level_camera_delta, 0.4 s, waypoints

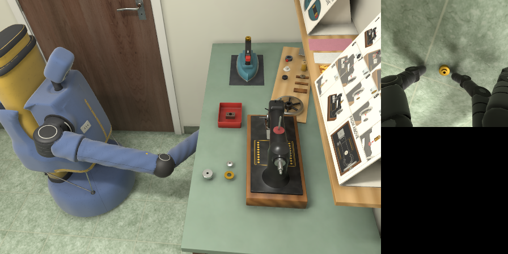R -98 1776 1366, -13 99 -3, 24 0 -97, 109, tips 0 -54 176, 15 127 155, -15 28 178. Base. Camera 1801, -7 70 71, 100 9 0

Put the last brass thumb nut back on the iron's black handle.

R502504500502500518501t500500500i500501499m500500500
